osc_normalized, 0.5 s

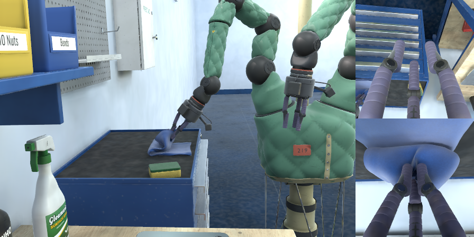R 164 -534 66, 0 -62 -79, 86 40 -31, 8. L 399 -131 151, 0 -13 -99, 85 53 -7, 32. Camera 1480 -367 388, -98 -11 -19, -10 99 -4

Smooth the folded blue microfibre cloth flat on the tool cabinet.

[-0.010, 0.128, -0.156, -0.128, -0.003, -0.007, 0.91, 0.000, -0.002, 0.000, 0.000, 0.000, 0.000, 0.37]
